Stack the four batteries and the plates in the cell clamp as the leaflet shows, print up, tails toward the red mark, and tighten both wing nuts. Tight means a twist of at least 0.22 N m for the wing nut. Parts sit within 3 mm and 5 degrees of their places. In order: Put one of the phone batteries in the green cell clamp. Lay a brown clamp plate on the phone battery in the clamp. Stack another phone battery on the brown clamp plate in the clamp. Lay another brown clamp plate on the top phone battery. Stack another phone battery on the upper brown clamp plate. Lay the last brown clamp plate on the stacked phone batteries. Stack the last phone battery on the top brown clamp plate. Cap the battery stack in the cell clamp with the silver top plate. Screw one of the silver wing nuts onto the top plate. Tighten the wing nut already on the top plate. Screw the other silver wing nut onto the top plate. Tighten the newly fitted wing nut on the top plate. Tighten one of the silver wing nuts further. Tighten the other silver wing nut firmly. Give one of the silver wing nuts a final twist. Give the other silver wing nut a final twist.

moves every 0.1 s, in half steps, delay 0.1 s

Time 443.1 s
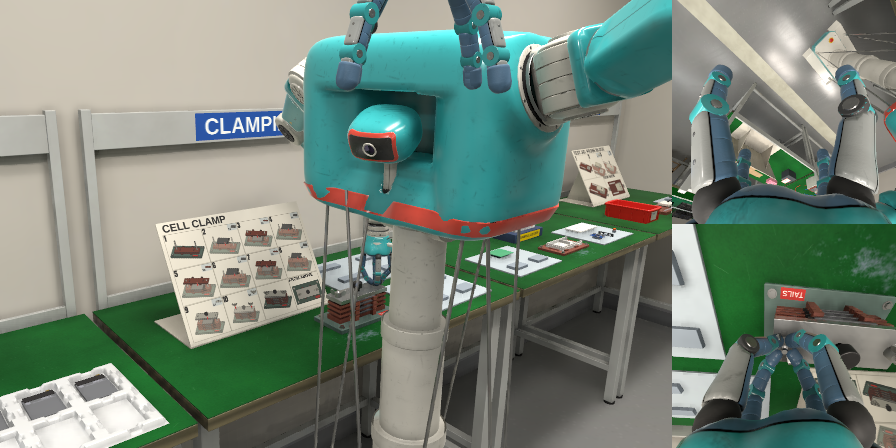C514 R528630607501600499400501499009t500490623i511500622m500512623r488500622e476528622 L512498365500600500434500575126t500573623i573500623m500427623r427500623e577477364

Ri468501473m499465472r532501474
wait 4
Ri468501473m499466472r532501474
Ri468501473m499466472r532501474
Ri468501473m499466472r532501474
Ri468501473m499466472r532501474
Ri467501473m499466472r532501474
Ri467501472m499466472r532501474
R498496502500506502500i467501472m499466472r532501474
R498496502500508502500i467501472m499466472r532501474
R498496502500508500500i467501472m499466472r531501474
R498496500500508500500i467501472m499466472r531501474
Ri467501472m499466472r531501474
Ri467501472m499466472r531501475
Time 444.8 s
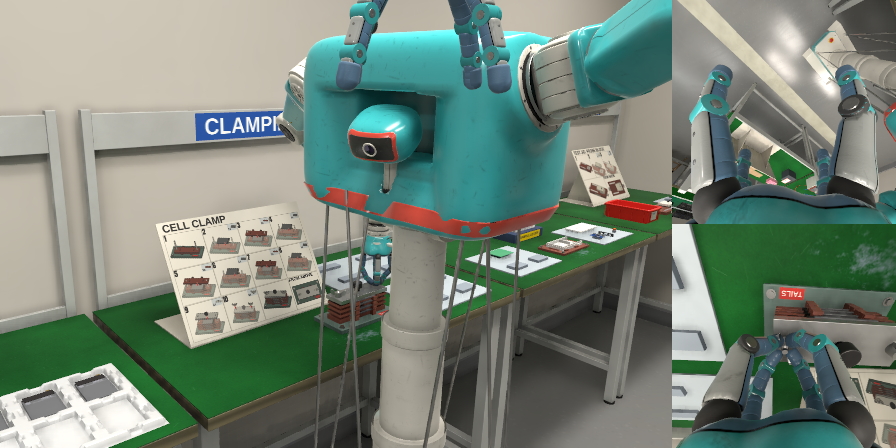C514 R528630607500600499400500502009t500490623i511500622m500512623r489500622e476528622 L512498365500600500434500575126t500573623i573500623m500427623r427500623e577477364

Ri467501472m499466472r531501475
Ri467501472m499466472r531501475
Ri467501472m499466472r531501475
Ri467501472m499466472r531501475
Ri467501472m499466472r531501475
R496496500500506500500i467501472r531501475
R496496500500508500500i467501472r531501475
R496494500502508500500i467501472r531502475
R498494502502508500500i467501472r531502475
Ri467501472r531502475
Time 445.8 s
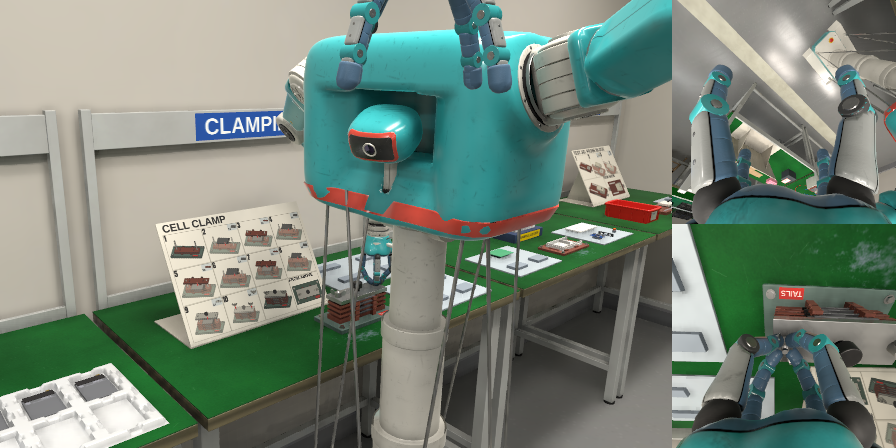C514 R528630607501600500400501504009t500490623i511500622m500512623r489500622e476528622 L512498365500600500434500575126t500573623i573500623m500427623r427500623e577477364

Ri467501471r531502475
Ri467502471r531502475
Ri467502471r531502475
Ri467502471r531502475
Ri467502472r531502476
Ri467502472r531502476
R498494502500506502500i467502471r531502475
Ri467502471r531502475
R498494500500508500500i467502471r531502475
Ri467502471r531502475
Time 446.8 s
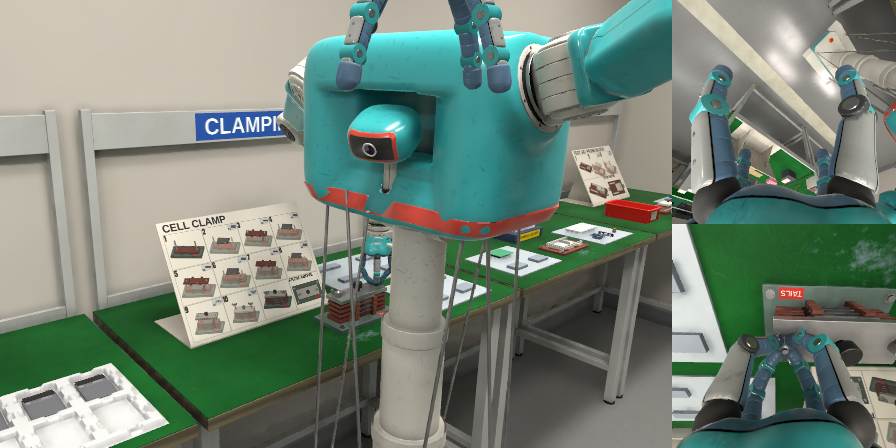C514 R528630607500600499400500505009t500490623i511500622m500512623r489500622e476528622 L512498365500600500434500575126t500573623i573500623m500427623r427500623e577477364

Ri467502471r530502475
Ri467502471r530502475
Ri467502471r530502475
Ri467502472r530502476
Ri467502471r530502476
Ri466502471r530502476
Ri466502471r530502476
Ri466502471r530502476
Rt500518488i473502480m501473481r524502483
Rt500507497i490501495m500490495r509501496
Rt500499500i501500500m500501500r499500500
Rt500498500i502500500m500502500r498500500
Rt500497500i503500500m500504500r497500500
Rt500496500i503500500m500505500r497500500
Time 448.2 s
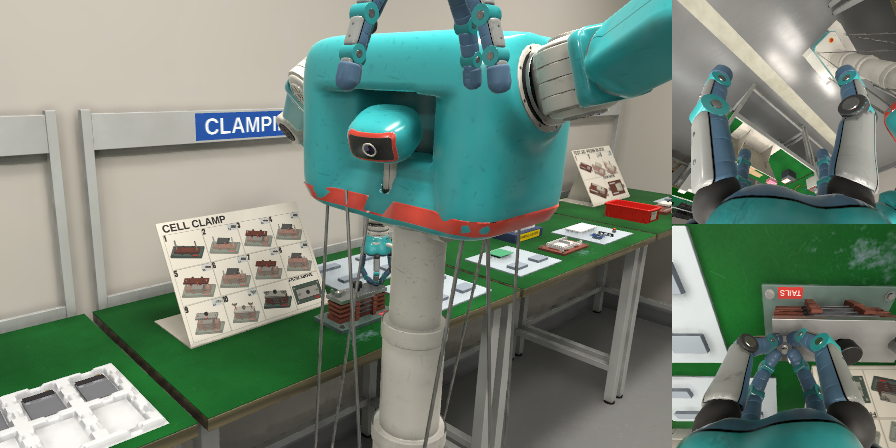C514 R528630607501600499400501507011t500488623i514500623m500513623r487500622e476528622 L512498365500600500434500575126t500573623i573500623m500427623r427500623e577477364

Rt500486500i512500500m500515500r488500500
Rt500478499i515500500m500522500r484500500
Rt500478498i513500500m500522499
Rt500488499m500513499
Rt500500501m500501501r497500501
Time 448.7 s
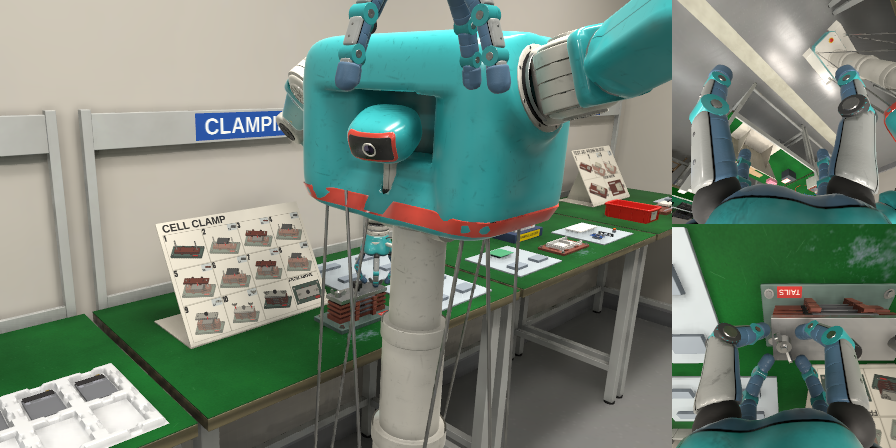C514 R528630607500600500400500509050t500468622i527500623m500532622r473500622e476527622 L512498364500600500434500575126t500573623i573500623m500427623r427500623e577477364

Rt500505501m500496501
Rt500505501m500495501
hold
hold
R500484500
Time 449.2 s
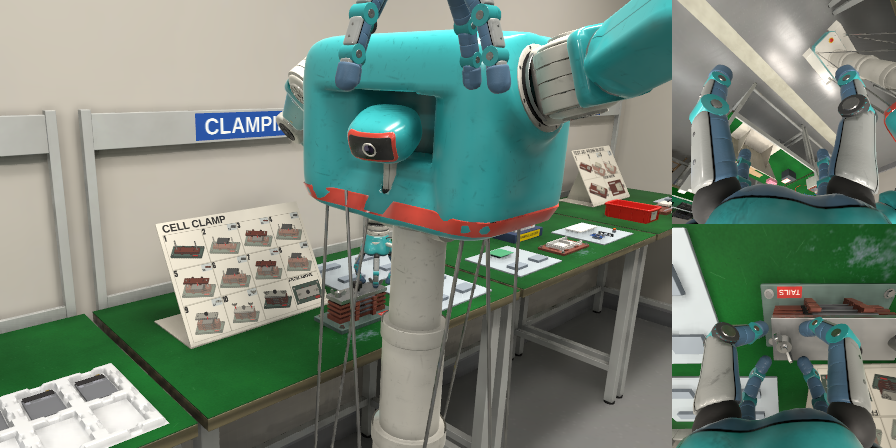C514 R528630607500600500400500509049t500469623i530500623m500532623r469500623e476527622 L512498364500600500434500575126t500573623i573500623m500427623r427500623e577477364

R500468498
R499458494502500502500
R501452488t500496500i505500500m500504500r496500500
R509456473t500495500m500505500r495500500
R514464458m500503500r496500500
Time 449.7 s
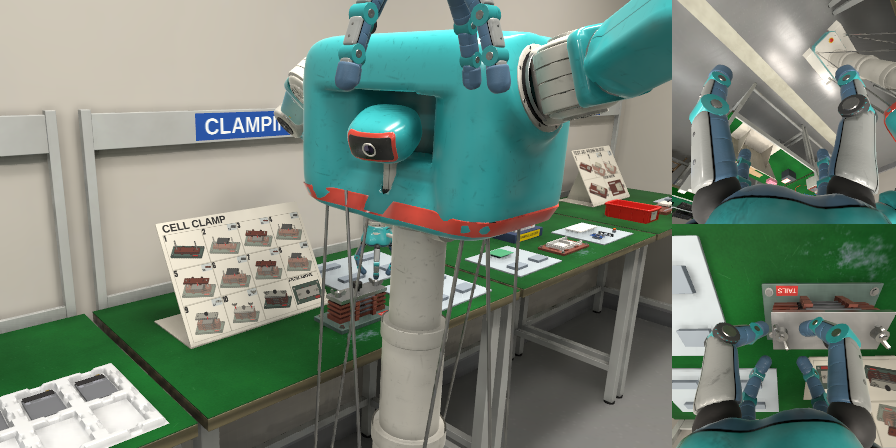C514 R528622605500600501400500509050t500469623i531500623m500532623r469500623e475523624 L512498364500600500434500575126t500573623i573500623m500427623r427500623e577477364

R515476450t500490500i510500500m500510500r490500500
R514488446t500496500i504500500m500504500r496500500
R512492444t500490500i510500500m500511500r489500500
R512492444t500497500i504500500m500504500r496500500
R512492442t500490500i511500500m500511500r489500500
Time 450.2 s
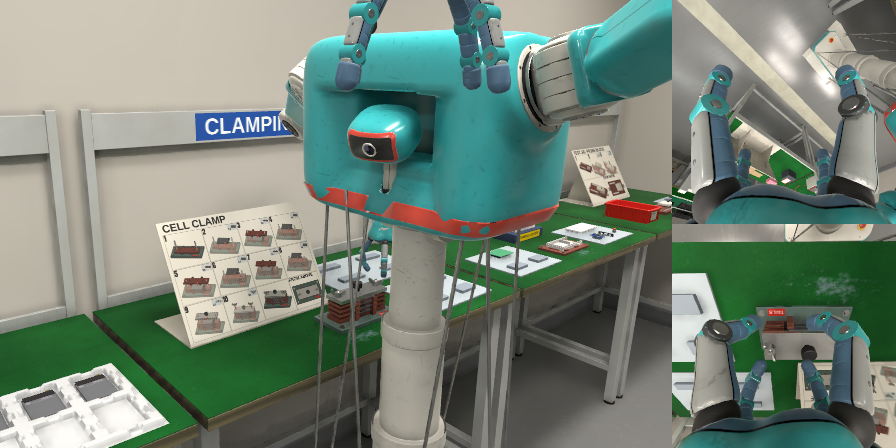C514 R531616592500600501400500509069t500459623i541500623m500541623r459500624e478525623 L512498365500600500434500575126t500573623i573500623m500427623r427500623e577477364

R510494441t500497500i504500500m500504500r496500500e519536488
R507496453t500490500i511500500m500511500r489500500
R507498467t500484500i516500500m500516500r484500500
R504498483t500477500i523500500m500523500r477500500
Rr482500499
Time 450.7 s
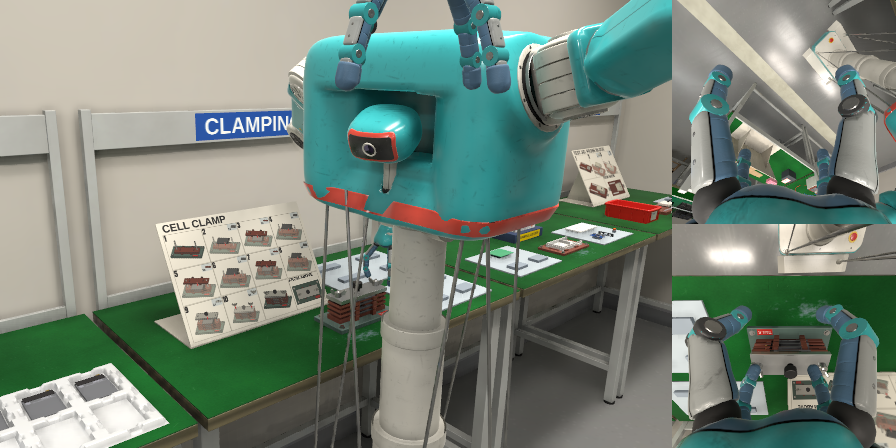C514 R534615578500600501400500509098t500444624i555500624m500555624r445500624e484533621 L512498364500600500434500575126t500573623i573500623m500427623r427500623e577477364

R500496500m500509499
hold
hold
hold
hold
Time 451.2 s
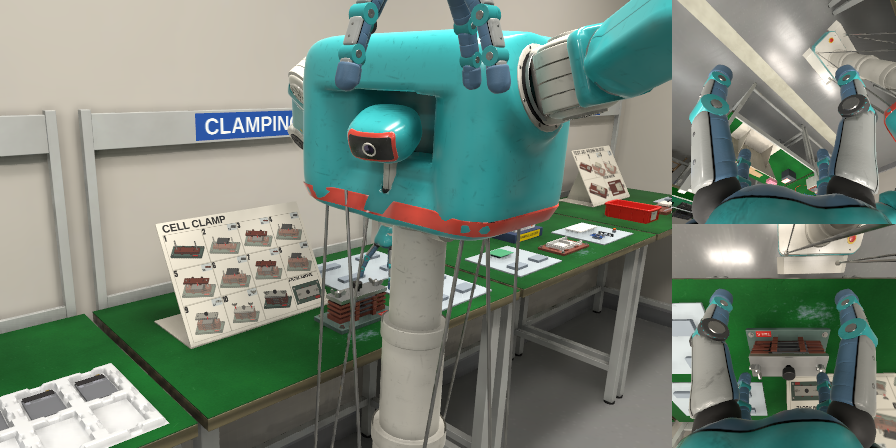C514 R534615577500600500400500509126t500427623i572500623m500572623r427500623e484533621 L512498364500600500434500575126t500573623i573500623m500427623r427500623e577477364

hold
hold
hold
hold
hold
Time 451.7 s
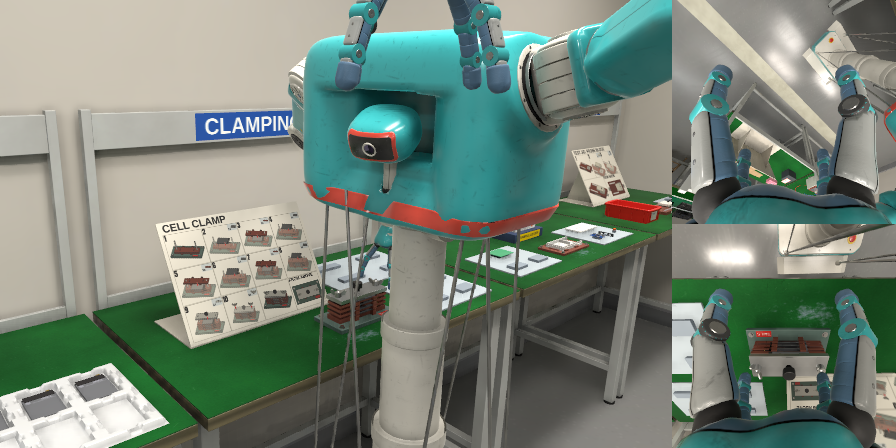C514 R534615577500600500400500509126t500427623i572500623m500572623r427500623e484533621 L512498364500600500434500575126t500573623i573500623m500427623r427500623e577477364

done
